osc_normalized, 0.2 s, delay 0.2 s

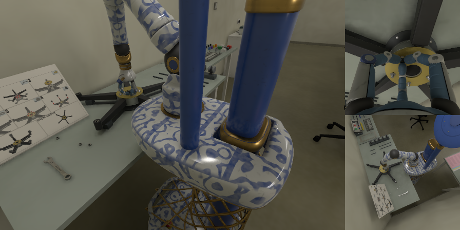R 466 -100 860, 0 0 -100, 100 -8 0, 10, tips 0 -13 132, 11 6 132, -11 6 133. Base. Camera -230 452 1296, 49 -66 -56, -82 -58 -3

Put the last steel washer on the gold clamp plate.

[0.000, 0.001, -0.028, 0.000, 0.000, 0.000, 1.00, 0.000, 0.000, 0.000, 0.000, 0.000, 0.000, 0.000, 0.000, 0.000, 0.000, 0.000, 0.000]
